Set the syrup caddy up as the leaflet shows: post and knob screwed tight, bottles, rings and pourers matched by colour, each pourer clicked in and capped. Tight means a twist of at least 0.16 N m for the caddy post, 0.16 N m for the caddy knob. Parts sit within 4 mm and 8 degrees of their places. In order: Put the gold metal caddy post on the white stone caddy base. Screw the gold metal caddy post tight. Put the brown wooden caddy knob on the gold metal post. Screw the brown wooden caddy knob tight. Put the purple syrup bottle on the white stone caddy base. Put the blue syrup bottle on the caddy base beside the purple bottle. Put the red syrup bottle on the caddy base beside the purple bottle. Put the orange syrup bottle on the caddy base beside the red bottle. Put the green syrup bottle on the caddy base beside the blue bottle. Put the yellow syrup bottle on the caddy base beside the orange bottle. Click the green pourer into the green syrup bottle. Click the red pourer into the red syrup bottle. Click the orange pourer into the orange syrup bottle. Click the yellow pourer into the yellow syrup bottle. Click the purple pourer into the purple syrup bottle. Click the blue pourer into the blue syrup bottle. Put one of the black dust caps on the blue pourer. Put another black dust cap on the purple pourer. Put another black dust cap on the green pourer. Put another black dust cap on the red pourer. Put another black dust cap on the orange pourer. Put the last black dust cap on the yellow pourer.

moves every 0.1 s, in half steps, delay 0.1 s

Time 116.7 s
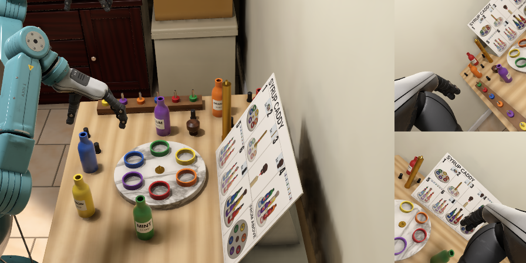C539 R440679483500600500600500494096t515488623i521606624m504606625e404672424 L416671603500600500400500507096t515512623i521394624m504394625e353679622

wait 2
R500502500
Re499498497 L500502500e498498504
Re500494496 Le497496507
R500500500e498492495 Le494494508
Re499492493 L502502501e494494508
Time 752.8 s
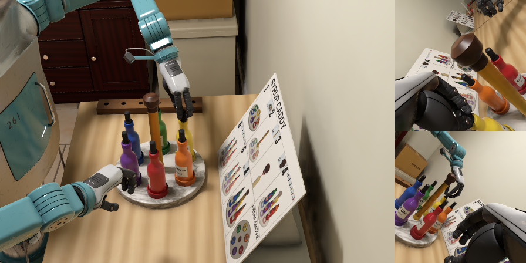C539 R453705449524591533555459573030t515524624i524569625m506569625e373662372 L483709525511599494452511587006t515463624i524446625m506439625e442653616

Lt500506500i500492500m500495500
Lt500511500i500486500m500489500
Lt500515500i500483500m500486500
Lm500491500
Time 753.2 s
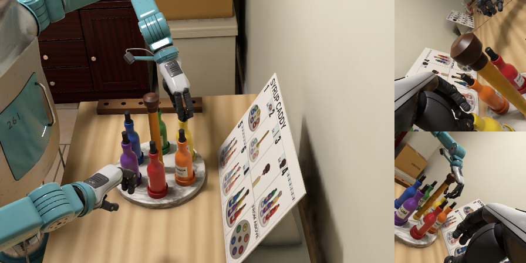C539 R453705449524591533555459573030t515524624i524569625m506569625e373662372 L483709525511599494452511587018t515469624i524438625m506433625e442653616

Lm501497500
hold
Lm500501500
Lm500501500
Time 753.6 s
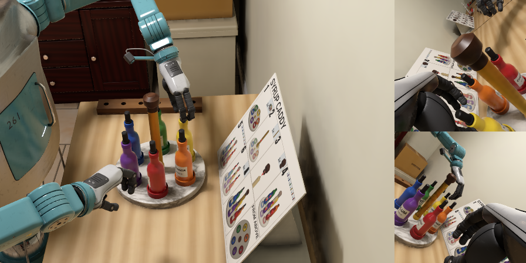C539 R453705449524591533555459573030t515524624i524569625m506569625e373662372 L483709525511599494452511587040t515481624i524426625m506425625e442653616

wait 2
Rt500496500i500505500m500505500 L500494500
Rt500497500i500504500m500504500 L500484500
Rt500492500i500508500m500508500 L501470498
Rt500497500i500502500m500502500 L500458500
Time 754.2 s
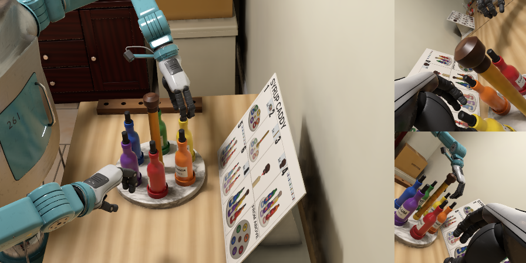C539 R453705449524591533555459573037t515521624i524573625m506573625e373662372 L483707525511599494452511587040t515481624i524426625m507426625e442653616

Rt500493500i500506500m500506500 L502448505
Rt500498500i500502500m500502500 L503446517502502501500t500502500i500497500m500497500
Rt500493500i500507500m500507500 L506454545503506503500e475480521
Rt500498500i500502500m500502500 L507468571506510507500t500503500m500497500
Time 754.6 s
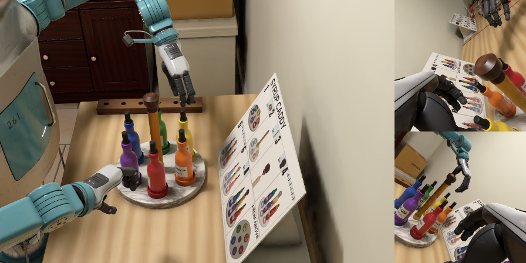C539 R453705449524591533555459573048t515516624i524578625m506578625e373662372 L483696528510599494453510588042t515482624i524424625m507424625e440649617

Rt500493500i500506500m500506500 L507478585506512507500t500505500i500495500m500495500
Rt500498500i500501500m500502500 L509484586504514506500t501503500i500498500m500498500
Rt500493500i500507500m500507500 L510488584505514504500t501507500i500493500m500493500
Rt500498500i500502500m500502500 L506492582504514502500t500502500i500498500m500498500
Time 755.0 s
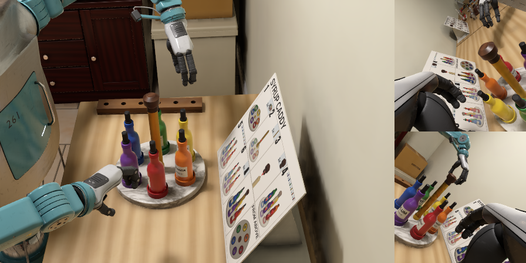C539 R453705449524591533555459573058t515510624i524583625m506583625e373662372 L485691545506600497461505592050t515486624i524420625m507420625e432648625

Rt500493500i500507500m500506500 L503494579502514501500t500507500i500493500m500493500
Rt500498500i500502500m500502500 L503494574500514500500t500502500i500499500m500499500
Rt500493500i500507500m500507500 L504498563502512501500t500507500i500494500m500494500
Rt500490500i500510500m500511500 L505498551502510501500t500502500i500499500m500499500
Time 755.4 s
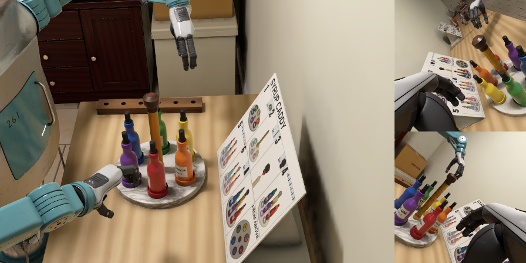C539 R453705449524591533555459573068t515505624i524589625m506588625e373662372 L486690562505600497470505595061t515491624i524415625m507415625e424650629

Rt500485499i500514500m500515500 L506498536t500507500i500493500m500493500
Rt500487499i500512499m500513500 L503500521500504500500t500510500i500490500m500490500
Ri500507499 L500500509t500515500i500488501m500485500
L501500503t500515499i500487499m500485500
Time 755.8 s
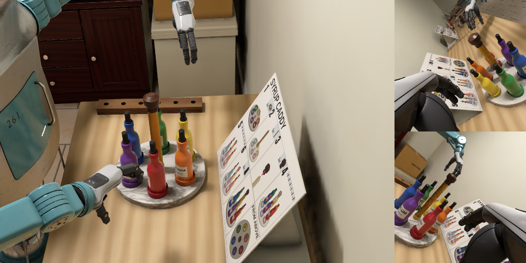C539 R453705449524591533555459573096t515489623i524604625m506604626e373662372 L487690568505600497475504597079t515500624i524406626m507406626e422651631

Li500491499
L500500500
hold
hold
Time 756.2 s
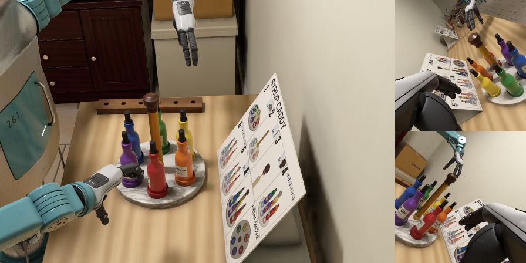C539 R453705449524591533555459573096t515488623i524604625m506606626e373662372 L487690569505600497475504597096t515512623i524395624m507394626e422651631

hold
hold
hold
hold
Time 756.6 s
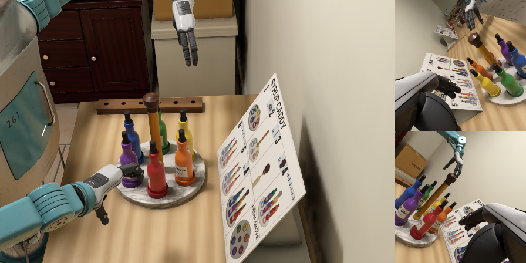C539 R453705449524591533555459573096t515488623i524604625m506606626e373662372 L487690569505600497475504597096t515513623i524394624m507394626e422651631

hold
hold
hold
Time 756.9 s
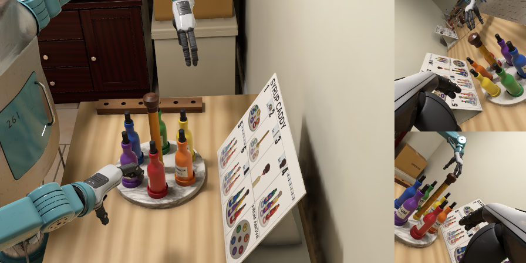C539 R453705449524591533555459573096t515488623i524604625m506606626e373662372 L487690569505600497475504597096t515513623i524394624m507394626e422651631

hold
hold
hold
hold
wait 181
done
